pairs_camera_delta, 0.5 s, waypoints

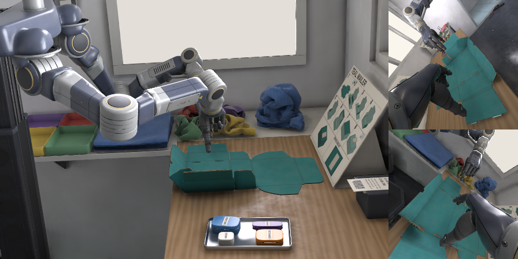R 41 36 1815, 6 93 35, 0 -35 94, 96, tips 15 -13 123, 23 106 124, 6 106 125, -10 40 66, -21 39 60. L 33 -31 2082, 25 95 17, -5 -16 99, 70, tips 15 12 123, 15 -102 125, 6 -44 79, -10 -40 68, -21 -38 63. Base. Camera 810, -6 -94 -34

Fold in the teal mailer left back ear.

R: position x=-4 y=+11 z=+35 rotation rx=-0.5 ry=+0.0 rz=+0.1 grip=-7 thumb thumb_x=+0 thumb_y=+8 thumb_z=+1 index index_x=+0 index_y=-7 index_z=+1 middle middle_x=+0 middle_y=-6 middle_z=+0 ring ring_x=+0 ring_y=+0 ring_z=+0 little little_x=+0 little_y=+0 little_z=+0 | L: position x=-4 y=+2 z=+1 grip=+1 thumb thumb_x=+0 thumb_y=+0 thumb_z=+0 index index_x=+0 index_y=-3 index_z=-1 middle middle_x=+0 middle_y=+0 middle_z=-5 ring ring_x=+0 ring_y=+0 ring_z=-1 little little_x=+1 little_y=+0 little_z=-2
